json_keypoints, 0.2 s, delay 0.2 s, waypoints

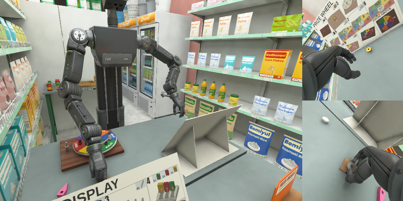R 565 -233 11, 5 0 -100, 100 -1 5, 14, tips 14 20 91, 14 55 92, 5 37 62, -8 34 55, -18 33 50. L 379 320 121, 0 0 -100, -97 -26 0, 31, tips 13 -17 105, 20 -61 106, 6 -61 106, -9 -34 56, -18 -33 50. Base. Camera 1103 -332 540, -81 49 -32, 51 86 3
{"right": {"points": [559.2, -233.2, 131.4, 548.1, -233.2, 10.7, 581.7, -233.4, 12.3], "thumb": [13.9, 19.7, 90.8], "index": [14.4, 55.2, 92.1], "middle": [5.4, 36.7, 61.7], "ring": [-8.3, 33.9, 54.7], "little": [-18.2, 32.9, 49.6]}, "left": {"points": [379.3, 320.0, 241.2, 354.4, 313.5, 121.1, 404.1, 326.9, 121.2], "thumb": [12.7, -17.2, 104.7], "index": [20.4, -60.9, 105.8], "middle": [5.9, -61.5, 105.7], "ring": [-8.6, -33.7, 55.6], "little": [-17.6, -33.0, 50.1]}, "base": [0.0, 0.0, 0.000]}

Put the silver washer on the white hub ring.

{"right": {"points": [559.0, -233.5, 134.0, 554.9, -233.6, 13.7, 574.9, -233.7, 14.6], "thumb": [13.9, 23.7, 88.8], "index": [15.4, 50.0, 90.0], "middle": [5.4, 36.7, 57.4], "ring": [-8.3, 33.9, 51.5], "little": [-17.0, 32.9, 46.8]}, "left": {"points": [378.6, 319.5, 242.2, 353.7, 313.1, 122.2, 403.5, 326.2, 122.3], "thumb": [13.4, -17.1, 104.5], "ring": [-8.6, -33.7, 55.5], "little": [-17.3, -33.0, 50.3]}, "base": [0.3, -0.7, 0.000]}
